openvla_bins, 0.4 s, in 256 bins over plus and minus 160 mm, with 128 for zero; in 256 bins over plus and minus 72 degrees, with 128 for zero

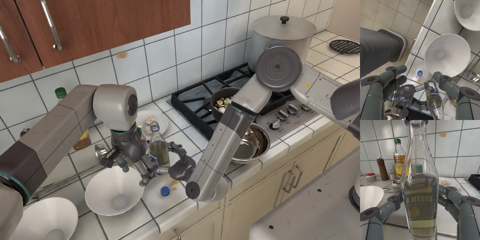R -68 117 944, -70 -35 63, 71 -49 51, 57, tips 0 -36 145, 12 38 147, -12 38 147. L -121 142 726, 5 76 65, -83 -33 45, 51, tips 0 34 145, 12 -33 147, -12 -33 147. Camera 1724, -5 -75 -66

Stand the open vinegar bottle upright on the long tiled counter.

129 132 130 128 128 128 85 128 128 128 128 128 128 128 128 128 128 128 128 128 128 128 102 128 128 128 128 128 128 128 128 128
